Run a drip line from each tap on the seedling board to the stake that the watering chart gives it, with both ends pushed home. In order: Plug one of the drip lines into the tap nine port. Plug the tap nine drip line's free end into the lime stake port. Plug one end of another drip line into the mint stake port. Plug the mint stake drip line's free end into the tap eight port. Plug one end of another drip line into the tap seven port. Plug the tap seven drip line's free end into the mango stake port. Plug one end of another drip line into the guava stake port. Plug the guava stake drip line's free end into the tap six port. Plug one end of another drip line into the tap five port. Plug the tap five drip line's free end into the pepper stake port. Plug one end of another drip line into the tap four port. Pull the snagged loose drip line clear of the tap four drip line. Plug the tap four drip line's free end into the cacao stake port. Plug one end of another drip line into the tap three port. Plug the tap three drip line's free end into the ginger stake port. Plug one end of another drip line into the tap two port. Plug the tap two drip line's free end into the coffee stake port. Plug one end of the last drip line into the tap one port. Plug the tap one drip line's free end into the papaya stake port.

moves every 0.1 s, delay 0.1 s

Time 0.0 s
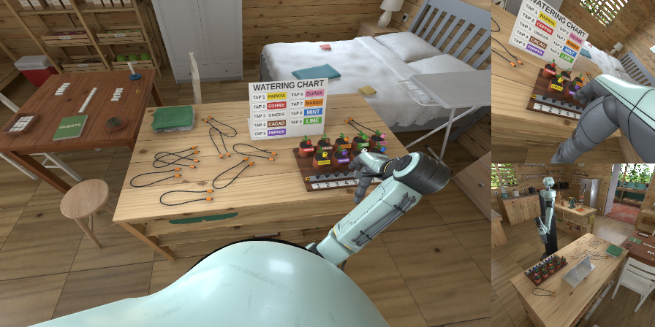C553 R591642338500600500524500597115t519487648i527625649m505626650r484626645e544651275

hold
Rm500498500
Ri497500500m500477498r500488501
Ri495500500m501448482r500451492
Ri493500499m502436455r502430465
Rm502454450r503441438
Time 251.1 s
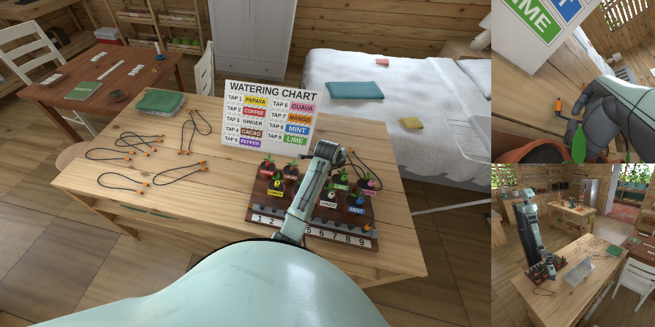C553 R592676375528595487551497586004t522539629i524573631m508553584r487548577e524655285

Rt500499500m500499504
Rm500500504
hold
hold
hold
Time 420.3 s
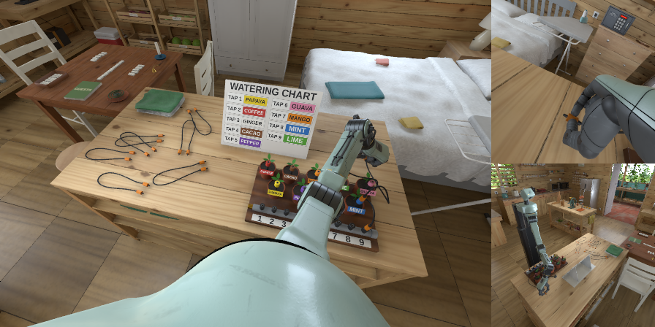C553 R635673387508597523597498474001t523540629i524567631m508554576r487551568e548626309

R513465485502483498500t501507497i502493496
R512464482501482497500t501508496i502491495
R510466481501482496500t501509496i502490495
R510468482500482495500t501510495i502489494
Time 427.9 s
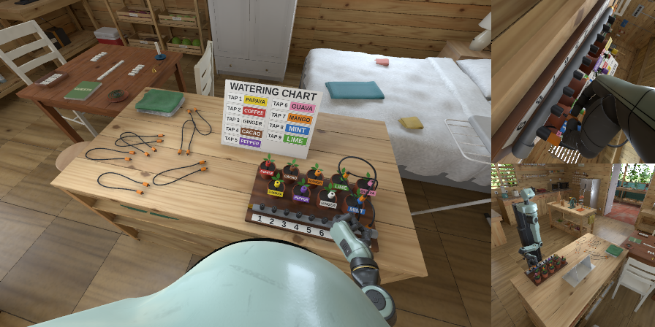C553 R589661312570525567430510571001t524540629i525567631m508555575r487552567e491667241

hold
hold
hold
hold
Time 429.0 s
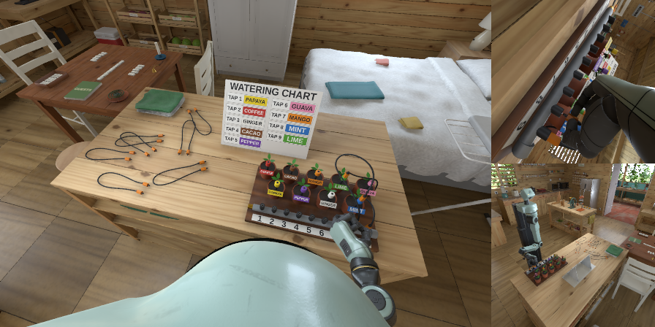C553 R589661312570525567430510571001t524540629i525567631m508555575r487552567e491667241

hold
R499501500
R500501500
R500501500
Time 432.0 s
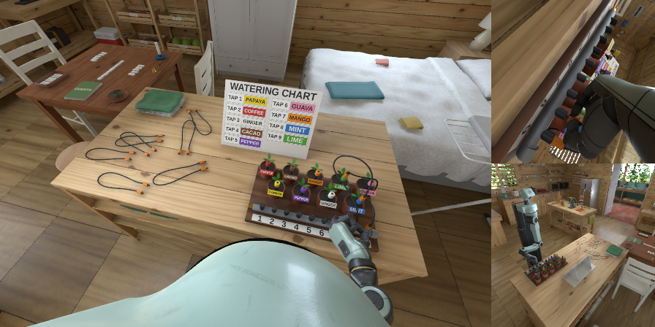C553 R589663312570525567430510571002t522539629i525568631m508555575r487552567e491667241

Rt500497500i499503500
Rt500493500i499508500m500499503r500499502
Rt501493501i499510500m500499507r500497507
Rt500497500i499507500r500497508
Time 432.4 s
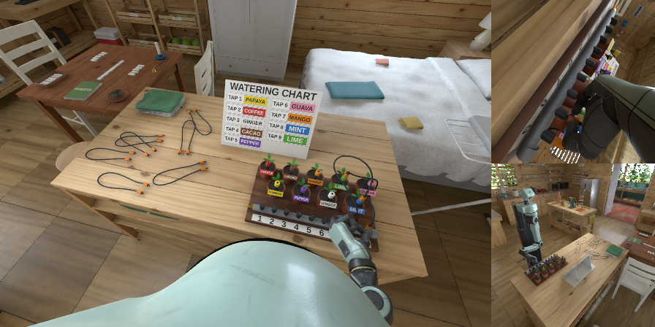C553 R589663312570525567430510571010t522534629i524573631m508554577r487551568e490667241

Rt500501500m500500507r500498508
Rm500500507r500499505
R500499500m500499506r500500504
Rm500499504r500500502
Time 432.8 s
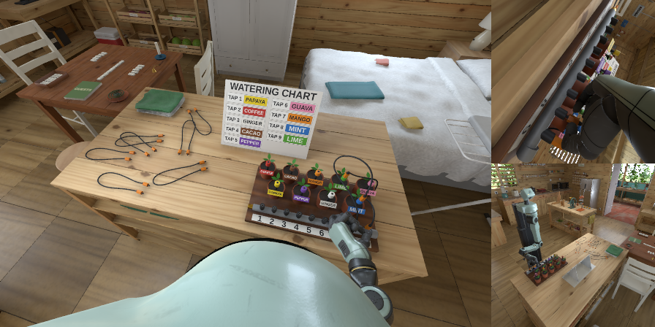C553 R589663312570525567430510571012t522534629i523578631m508553587r487548578e491667241

hold
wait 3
R500499500499500501500
R501499500498500502500
R501498500498500504500
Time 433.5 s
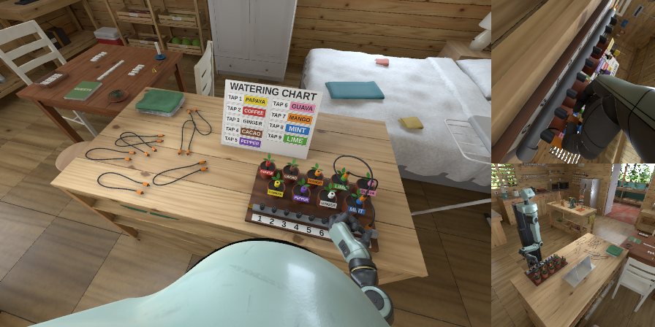C553 R589663312570525566430510571012t522534629i523578631m508552589r487548579e491667241

R501497500497500505500
R501496501496501506500
R501496501495501508500
R502495501495500508500
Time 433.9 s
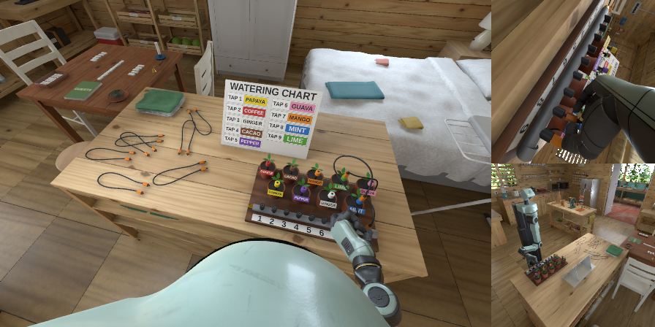C553 R589662312569534565430508571012t522534629i523578631m508552589r487548579e494667242

R502495501495500508500
R501497501494500509500
R501498501494501509500
R501497501495501508500
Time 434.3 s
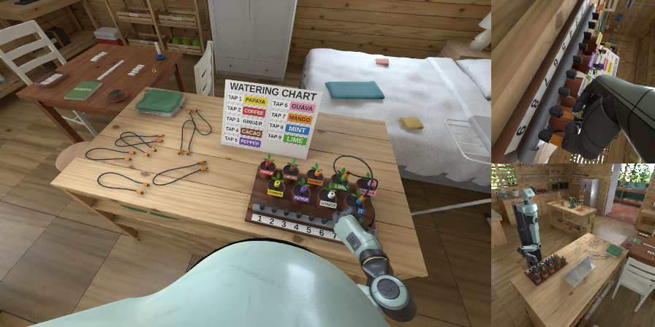C553 R590661312563547561429504570012t522534629i523578631m508552589r487548579e502667243

R501497501495500508500
R502497501495500508500
R502498501495500508500
R501498500495500509500
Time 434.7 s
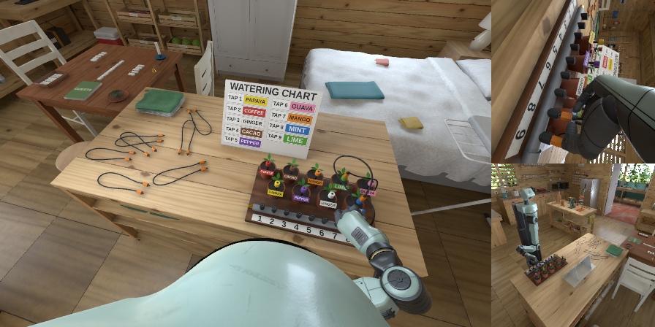C553 R590660312558559556430501571012t522534629i523578631m508552589r487548579e510667245

R501497500495501508500
R501498501495501507500
R501498501496500506500
R501498500497500504500
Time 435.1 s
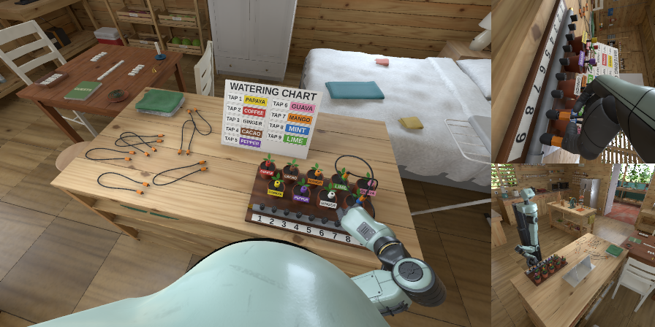C553 R590660312550570551430498572012t522534629i523578631m508552589r487548579e517666247

R500499500498500503500
R500499501499500502500
hold
R500500500
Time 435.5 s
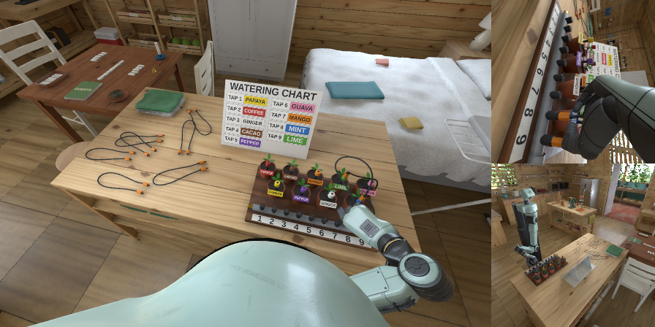C553 R590659313547574548430497572012t522534629i523578631m508552589r487548579e521665248

hold
hold
hold
hold
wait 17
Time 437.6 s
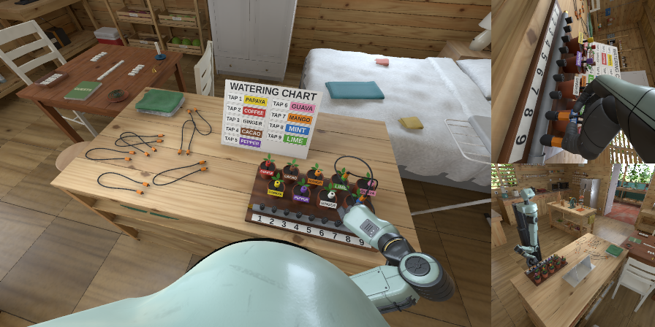C553 R590659313546574548430497572012t522534629i523578631m508552589r487548579e521665248

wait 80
R499500499t500501500i500498500
R498499499t500505500i501494500
R497499499
R497499499i501494500
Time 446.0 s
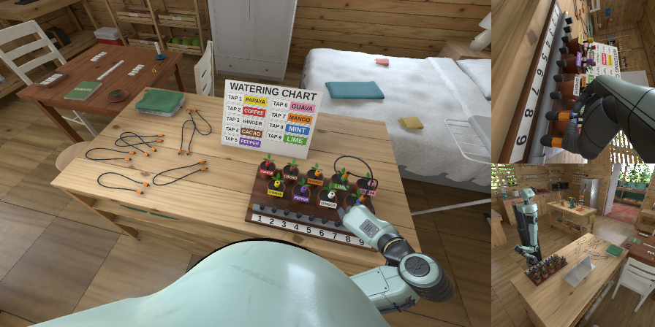C553 R590659312546574548430497572009t522536629i523576631m508552589r487548579e521665248

R498499500i500494500
R499499500t500501500i500494500
Rt500502500i501494500
Rt500503500i501494499
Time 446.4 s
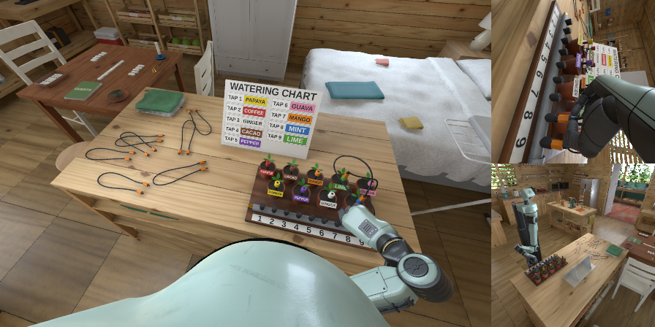C553 R589659312547574548430497572002t522539629i524568631m508552589r487548579e520665247

Rt500504500
Rt500505500i500499500
Rt500505500i500501500
Rt500501499i500498499
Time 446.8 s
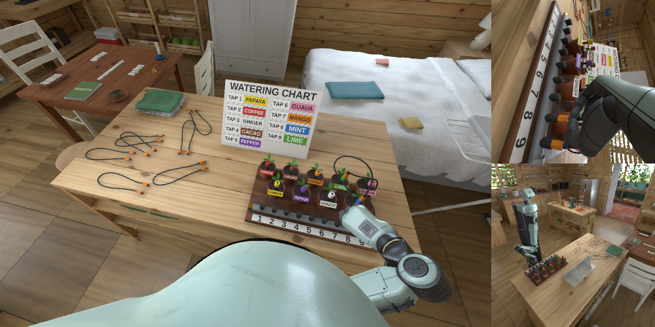C553 R589659312546574548430497572000t522543629i525564631m508552589r487548579e520665247

Rt501503497i501494497m500500498r500500498
Rt501506496i501491495m500500496r500500496
hold
Rt501508496m500500496r500500497
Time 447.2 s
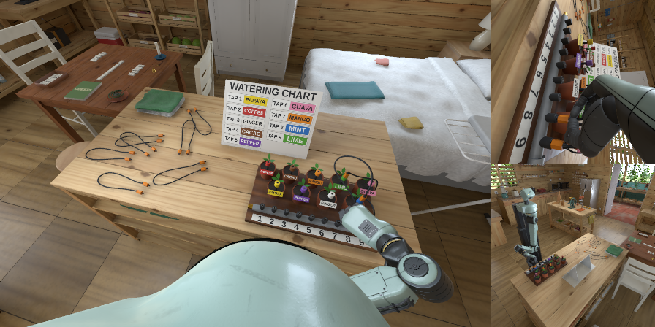C553 R589659312546574548430497572000t522543629i525564631m508552587r487549577e520665247

Rm500500496r500500497
Rm500500496r500500497
Rm500500496r500501497
Rm500500496r500501497
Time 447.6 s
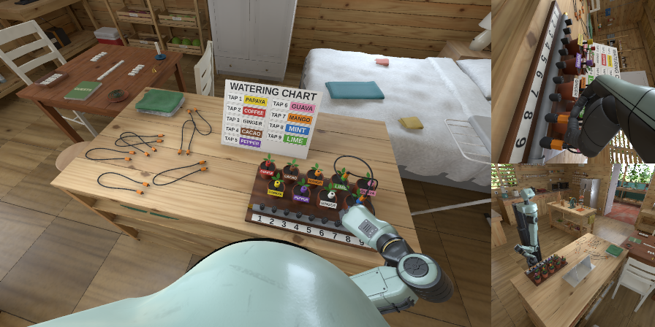C553 R589659312546574548430497572000t522543629i525564631m508552582r487549573e520665247

R500501499
R500502499m500501497r500501497
R500503499
R500504499
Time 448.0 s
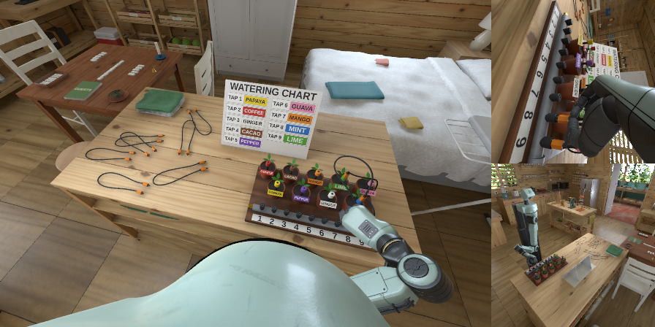C553 R589659312547574548430497572000t522543629i525564631m508553578r487550570e520665247

R501505499m500501499r500502499
R501505499
R501506499
hold
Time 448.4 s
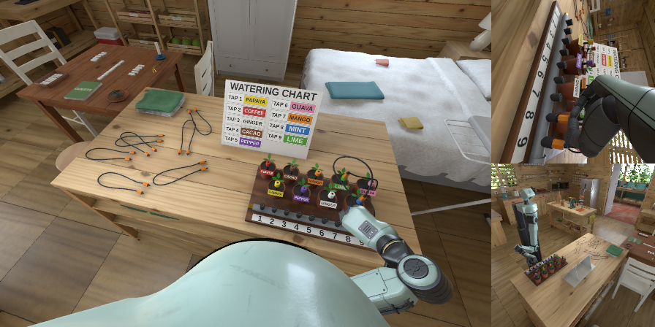C553 R589659312547574549430497572000t522543629i525564631m508554576r487552568e520665247

R501507500
hold
R501506500
R501506500
